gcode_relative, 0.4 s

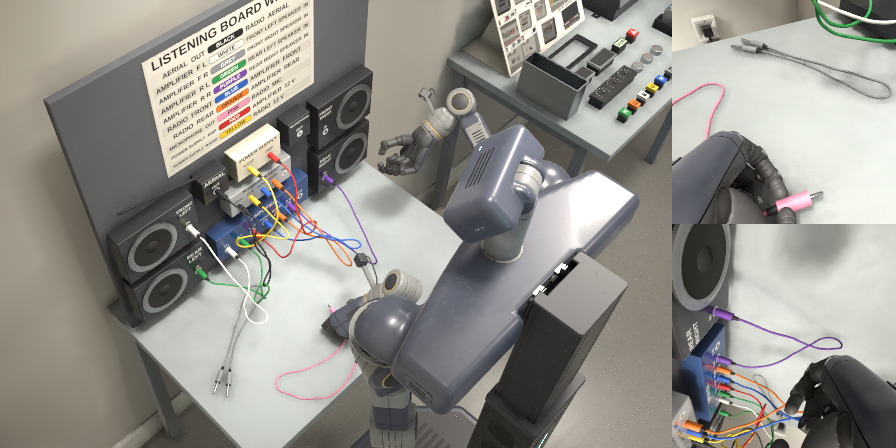R 499 -242 256, 36 93 3, -8 7 -99, 13, tips 17 27 106, 17 67 108, 6 44 74, -10 40 66, -21 39 60. L 367 24 8, 48 -19 -85, -12 -98 16, 2, tips 18 -34 107, 18 -56 108, 7 -45 63, -10 -43 56, -22 -42 51. Base. Camera -272 718 1571, 42 -45 -79, -71 -70 2

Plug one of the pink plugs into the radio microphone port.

T2 G91 G1 X7.3 Y12.2 Z-1.9 A-0.1 B-0.2 C16.0 S0.0
